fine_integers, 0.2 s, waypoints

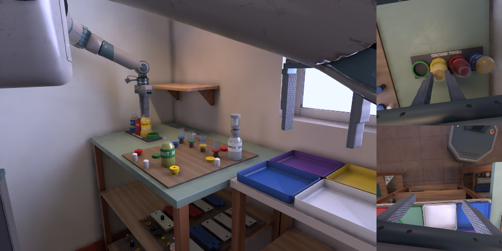R 541 -324 252, 0 0 -100, 0 100 0, 128. L 477 694 131, 0 0 -100, -21 98 0, 33. Base. Camera 133 -619 374, 41 88 -23, 90 -43 -3
54072,-32371,25220,4,-31398,3,12800,47668,69356,13140,3363,-31224,53,3340,0,0,0

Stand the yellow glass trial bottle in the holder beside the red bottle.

54094,-32392,25200,2,-31407,-13,12800,47693,69398,11674,3375,-31241,27,0,0,-4,-3
